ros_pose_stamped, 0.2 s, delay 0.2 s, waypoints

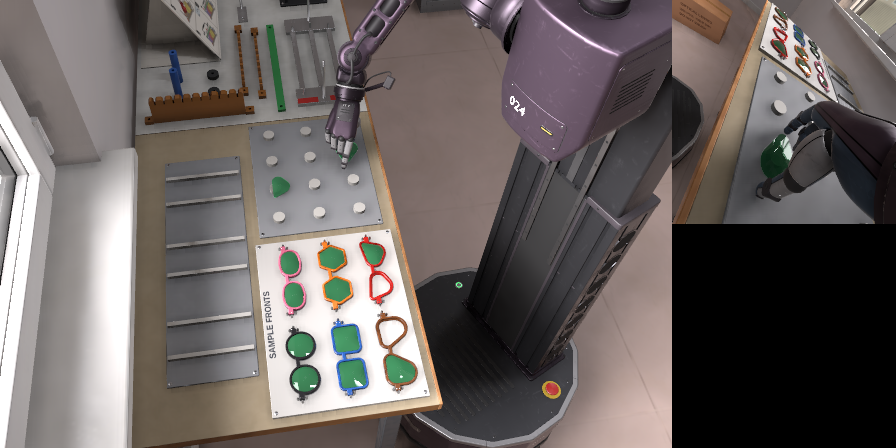R 194 -366 14, 2 1 -100, 73 68 2, 45, tips 12 0 105, 13 79 105, 6 37 62, -8 34 55, -18 33 50. Base. Camera 761 428 1119, -32 -48 -82, -83 55 1
pose: {position: {x: 0.1944, y: -0.3665, z: 0.0136}, orientation: {x: 0.399, y: 0.917, z: 0.010, w: 0.005}}
gripper: {position: 0.0455}
thumb: {thumb_x: 0.0123, thumb_y: -0.0003, thumb_z: 0.1047}
index: {index_x: 0.0129, index_y: 0.0790, index_z: 0.1051}
middle: {middle_x: 0.0057, middle_y: 0.0366, middle_z: 0.0620}
ring: {ring_x: -0.0080, ring_y: 0.0339, ring_z: 0.0551}
little: {little_x: -0.0182, little_y: 0.0327, little_z: 0.0505}
base: {forward: 0.0000, left: 0.0000, turn_left: 0.000}

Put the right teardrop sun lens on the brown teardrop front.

pose: {position: {x: 0.1935, y: -0.3661, z: 0.0152}, orientation: {x: 0.405, y: 0.914, z: 0.008, w: 0.003}}
gripper: {position: 0.0383}
thumb: {thumb_x: 0.0123, thumb_y: 0.0037, thumb_z: 0.1047}
index: {index_x: 0.0119, index_y: 0.0730, index_z: 0.1051}
middle: {middle_x: 0.0057, middle_y: 0.0365, middle_z: 0.0616}
ring: {ring_x: -0.0081, ring_y: 0.0340, ring_z: 0.0546}
little: {little_x: -0.0180, little_y: 0.0327, little_z: 0.0495}
